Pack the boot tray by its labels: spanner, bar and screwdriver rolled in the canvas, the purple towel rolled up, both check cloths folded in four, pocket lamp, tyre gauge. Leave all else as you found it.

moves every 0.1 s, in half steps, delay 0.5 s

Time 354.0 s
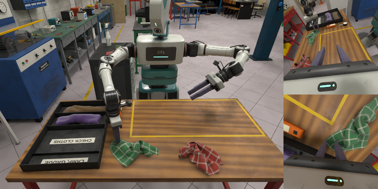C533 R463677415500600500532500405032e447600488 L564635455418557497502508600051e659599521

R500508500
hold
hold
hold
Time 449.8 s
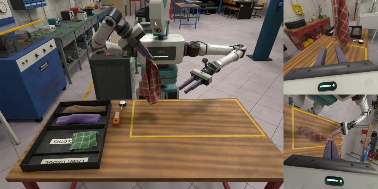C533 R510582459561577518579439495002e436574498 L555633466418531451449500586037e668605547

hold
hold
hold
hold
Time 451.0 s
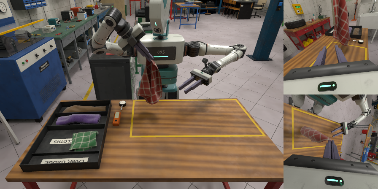C533 R510582459561577518579439495002e436574498 L555633466418531451449500586037e668605547

L465504503497498503495
L460504501497496503505
L454504499499496504500
L452504499499496504500
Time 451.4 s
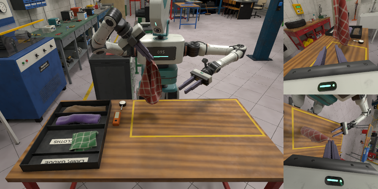C533 R510582459561577518579439495002e436574498 L555633466418531451449500586037e668605546

L454504497497496503497
L458502499497496503507
L460502499497496503500e473556468
L468500500499496504500e474554477
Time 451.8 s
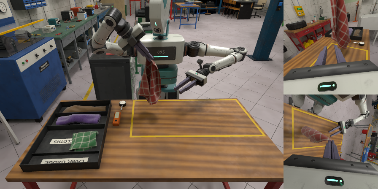C533 R510582459561577518579439495002e436574498 L547634467419528449447500585032e667609539

L477500501499498504500e478544484
L485500501e488526492
Le494510498
L500500500500498500503
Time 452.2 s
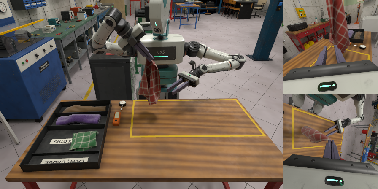C533 R510582459561577518579439495002e436574498 L537634466419525446445500583029e662619529

hold
L500500500500500500496
L500500500
hold
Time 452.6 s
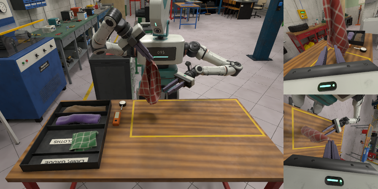C533 R510582459561577518579439495002e436574498 L531635466420523445443499582029e657629525

L500502500500500500506
hold
L500500500
hold
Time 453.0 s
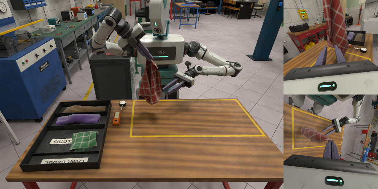C533 R510582459561577518579439495002e436574498 L531634466420523444443500582032e657629526

hold
hold
hold
hold
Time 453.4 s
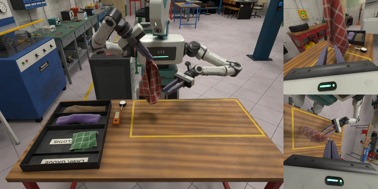C533 R510582459561577518579439495002e436574498 L531635466420523444443500582028e657629526

hold
L491502497
L480504491
L475508487e473532478
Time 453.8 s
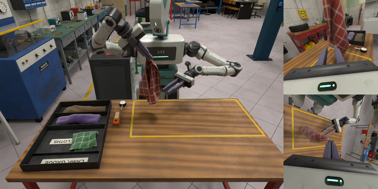C533 R510582459561577518579439495002e436574498 L531635466420523444443500582028e657629526

L473508487500502500497e470540484
L475506485500502500507e472536484
L480506485500500500505
L482506485
L484504484500500500505e478522490
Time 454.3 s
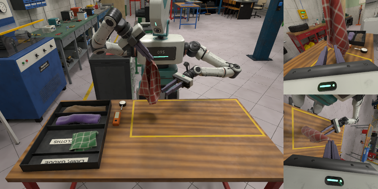C533 R510582459561577518579439495002e436574498 L528635465420523444443500582028e655631523

L487502487e481518494
L491504491e489508494
Le495502496
hold
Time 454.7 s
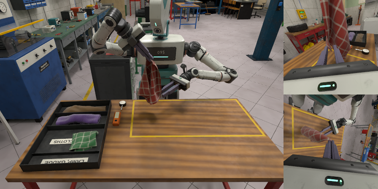C533 R510582459561577518579439495002e436574498 L523637462420523445443500582025e649639520

L500500500500498500492
hold
hold
hold
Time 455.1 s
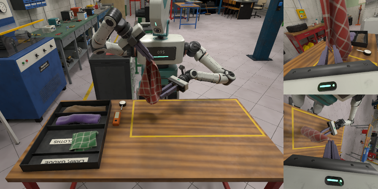C533 R510582459561577518579439495002e436574498 L520637459420523445444500583020e645642518

L500498500500500500488
hold
hold
hold
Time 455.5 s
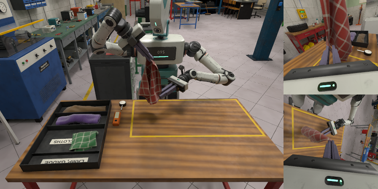C533 R510582459561577518579439495002e436574498 L520638459420523444443500582012e644642518

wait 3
R499502497496500499500 L509498499498502493500
R496504492494500498500 L518496496499504485500
R495504490492498497500 L526494492501504479500
R495506490491498497500 L534492488501504477500
R493508489491500497500 L538488487501504477500
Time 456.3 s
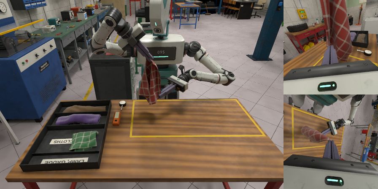C533 R510582459561577518579439495002e436574498 L520637459420523444443500582002e644642517

R492510487491498497500 L540486486501504477500e523432493
R492510487491498497500 L540486486500504475500
R494510485491498497500 L539488485501504473500
R494512487490498499500 L539486485501504473500
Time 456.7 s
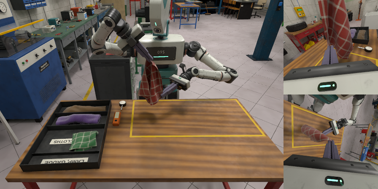C533 R509583458562577515578437498002e435575499 L524636458422530446445506583002e647635515

R492516487490498499500 L537486483501504473500
R492518485489500496500 L537484483501504471500
R492520487489498496500 L537482485500506468500
R491522484489498496500 L535480484500506468500
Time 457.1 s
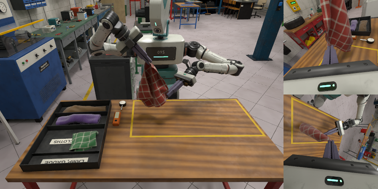C533 R508585455564576510576436503002e432577499 L532634455427544448449515585002e652621514

R492522485489498496500 L534480482500504468500
R491524484487498496500e479514512 L530480480500504468500
R491526484487498496500e479516512 L529480482500504468500e475460473
R491526484489498496500e480520508 L527478482500504468500e473456474
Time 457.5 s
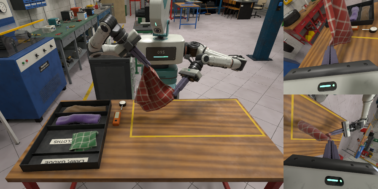C533 R506588452565576505575435509002e429580500 L541631452436559451456524586002e652612511

R493530483489498496500 L527476482500506468500
R494530485489498496500 L522480484501506471500
R494526487491498497500 L515480486501504473500
R495522490491500497500 L510480489499502477500
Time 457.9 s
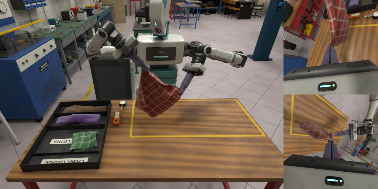C533 R505593449567574500573434515002e425584502 L547627449448571453465532588002e648604506

R495524490492500497500 L506482489499502478500
R493522489492498497500 L506484489498502480500
R495522490492498497500 L504486489499504483500
R496522492494500498500 L503488491499504483500
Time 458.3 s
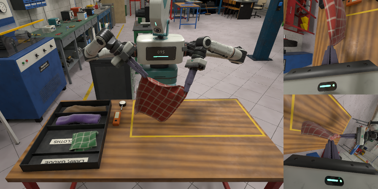C533 R503600445570572493571433523002e421589504 L554622444466583456479539590002e642596500

R496520492494500498500 L503488492499502483500
R496516492494498498500 L503486492499502485500
R496516492494498498500 L504488493501502485500
R496514492494500500500 L504488493500502487500
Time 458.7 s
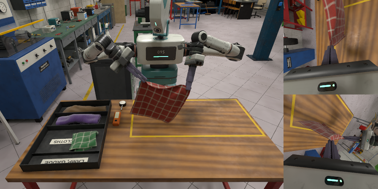C533 R502604443571570490569433527002e418593505 L555619442478587456487542590002e635589496

R498514493494500500500 L504490495499502489500
R499510496 L504494495499502489500
R499506497496498499500 L501496496499502489500
R498504499 L501498498
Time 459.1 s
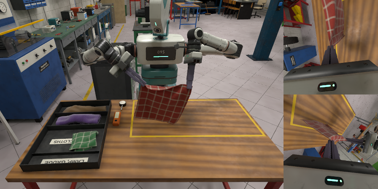C533 R501609441572568487568434532002e416596507 L556616440489589456495543590002e630585493

hold
hold
hold
hold
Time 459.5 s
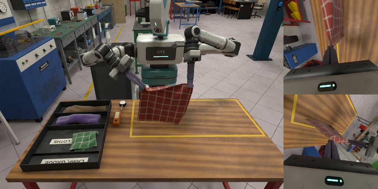C533 R500612440573567485567435534002e415598508 L557614439497590457500543590002e626582492

hold
hold
hold
hold
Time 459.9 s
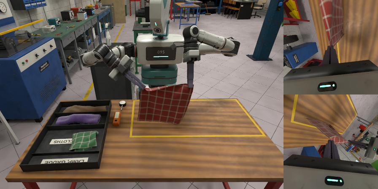C533 R500613440573566484567435536002e415599508 L557613439499590456502544590002e624581492

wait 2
R501504504 L503504505503500499500
R503508509502500501500 L505508510504500499500
R506512513502498501500 L509514516504500499500
R507514517501498503500 L513518519504500499500
R508518520503498503500 L510520520504500499500
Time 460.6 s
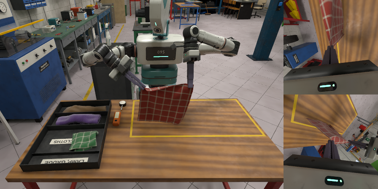C533 R500613440573566484567435536002e415599508 L557613439499590456502544590002e624581492

R509520522 L509520522506500500500
R507520523501498503500 L509520522506500500500
R506520525503496503500 L509518524506500500500e515494511
R506520527e491500509 L506520525506500500500e516486514
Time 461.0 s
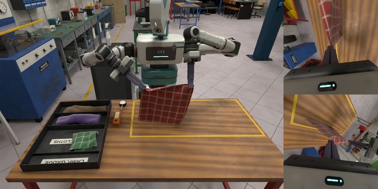C533 R501615441573567485567435535002e414599508 L558615441499591458502542591002e626582492

R503522528504498501500 L506522527506500500500e513494511
R500522532504498501500 L504524531509500499500
R501524534503498503500 L504526533509500499500
R502524537503498503500 L502528537509500499500
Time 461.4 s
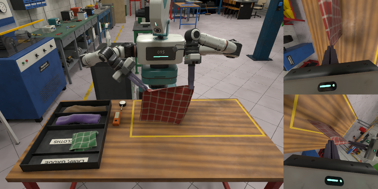C533 R503619446572568487568436535002e413601510 L560620445499592462502538592002e629584493

R502526539503498503500 L504528539511500499500
R502528539504498501500 L503528541511500499500
R503530541506498502500 L503528541511500499500
R502528543505498504500 L502528543511500499500
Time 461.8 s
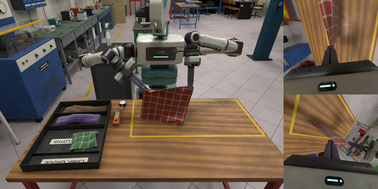C533 R503624453571570490568436534002e411602513 L562625452500595467502533595002e632583495

R501528542503496503500 L502528543511500499500
R501528540504496501500 L501526540511500499500
R502526539506498502500e490498516 L499524540511500499500
R502526539505498504500 L500524538510500501500
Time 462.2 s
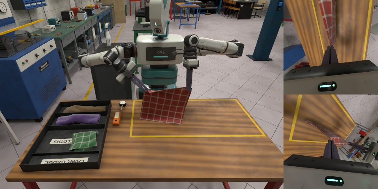C533 R504630462570571493569436533002e408604517 L562631461500597474502526597002e634585496

R502522539505498504500 L500524538510500501500
R502522537505498504500 L501522536511500499500
R501524534505498504500 L499520534511500499500
R501524534508498503500 L501520534511500499500
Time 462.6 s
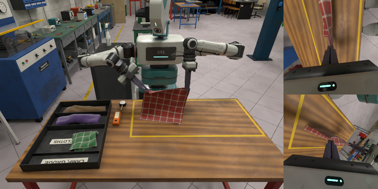C533 R504635470569573496570436533002e405605521 L563636469500598480502520598002e635588496

R502522537508496503500 L501522534511500499500
R502522537507496504500 L501522534513500500500
R499522534507498504500 L501520534512500502500
R500520532508498503500 L501520534510500501500e505504504
